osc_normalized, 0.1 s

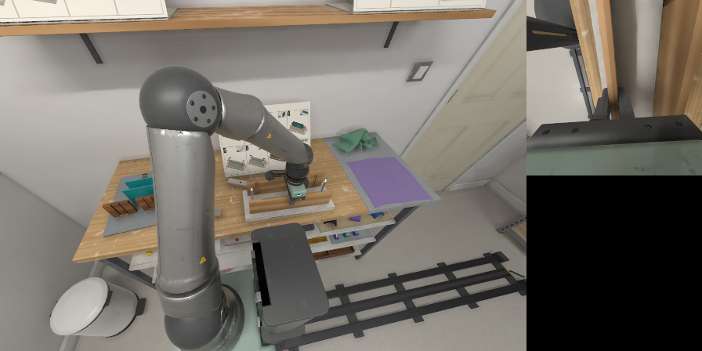R -256 -309 937, 0 0 -100, -2 -100 0, 12. Base. Head -100 48. Camera -81 73 1526, -12 -66 -74, -98 17 0

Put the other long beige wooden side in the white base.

[-0.001, 0.000, -0.010, 0.000, 0.000, 0.000, 1.00, 0.000, 0.000, 0.000, 0.000, 0.000]
